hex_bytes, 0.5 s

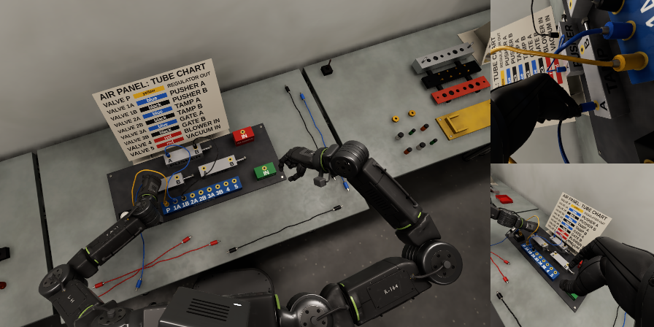R 110 841 281, -33 90 -28, -65 0 76, 14, tips 12 21 105, 13 58 105, 5 37 62, -8 34 56, -18 33 50. L -375 1131 338, -62 71 34, -50 -2 -86, 0, tips 12 -35 105, 14 -44 106, 6 -37 56, -8 -34 51, -18 -33 46. Base. Camera 1220, -1 94 35, 100 1 0

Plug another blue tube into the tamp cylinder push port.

7FD7FE7FF800800800D2280080080080080080080080080080080080080080080083580D835800800800FFF8008008008008008008007F27D78027FC7E27FC7F97E7800800800
